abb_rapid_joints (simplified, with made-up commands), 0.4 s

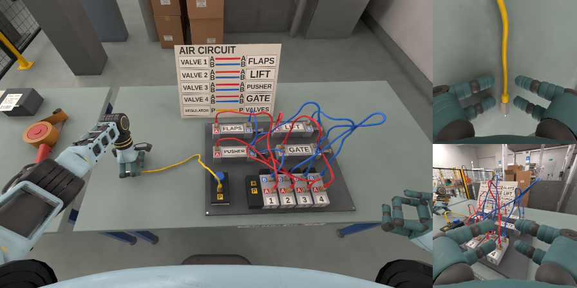R joints -43 109 -54 107 74 92 85, 285 -427 1057, 89 45 -10, 45 -89 -1, 26, tips 19 -21 109, 19 21 109, -19 21 109, -19 -21 109. L joints 43 23 -46 35 56 -88 6, 451 305 821, -37 -10 -92, -92 -5 38, 26, tips 19 21 109, 19 -21 109, -19 -21 107, -19 21 109. Torso joints 853. Base. Head 0 57. Camera 122 -2 1540, 54 0 -84, 0 -100 0
T_ROB_R: MoveAbsJ [-42.7,109.2,-54.3,106.9,74.4,91.9,85.4], v10, fine, tool0;
T_ROB_R: g_MoveTo 25.8;
T_ROB_R: Set_thumb [18.6,-21.1,109.1];
T_ROB_R: Set_index [18.6,20.8,109.2];
T_ROB_R: Set_middle [-18.6,21.5,109.2];
T_ROB_R: Set_ring [-18.6,-21.3,109.1];
T_ROB_L: MoveAbsJ [42.6,23.1,-45.8,35.1,55.7,-87.8,6.0], v10, fine, tool0;
T_ROB_L: g_MoveTo 26.2;
T_ROB_L: Set_thumb [18.6,21.1,108.8];
T_ROB_L: Set_index [18.6,-21.3,108.7];
T_ROB_L: Set_middle [-18.6,-21.1,107.5];
T_ROB_L: Set_ring [-18.6,20.9,108.8];
Set_torso [853.0];
Set_base [0.0,0.0,0.0];
Set_head [0.0,57.1];

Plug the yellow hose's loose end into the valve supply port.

T_ROB_R: MoveAbsJ [-42.7,109.2,-54.3,106.8,74.4,91.9,85.4], v10, fine, tool0;
T_ROB_R: g_MoveTo 25.6;
T_ROB_R: Set_index [18.6,20.1,108.8];
T_ROB_R: Set_middle [-18.6,21.3,109.1];
T_ROB_R: Set_ring [-18.6,-21.4,109.1];
T_ROB_L: MoveAbsJ [27.2,36.8,-41.6,67.5,53.5,-77.4,20.0], v400, fine, tool0;
T_ROB_L: g_MoveTo 26.8;
T_ROB_L: Set_thumb [18.6,21.9,109.4];
T_ROB_L: Set_index [18.6,-21.2,109.1];
T_ROB_L: Set_middle [-18.6,-27.0,112.0];
T_ROB_L: Set_ring [-18.6,21.0,108.6];
Set_base [0.1,-0.2,0.0];
Set_head [-0.1,57.0];
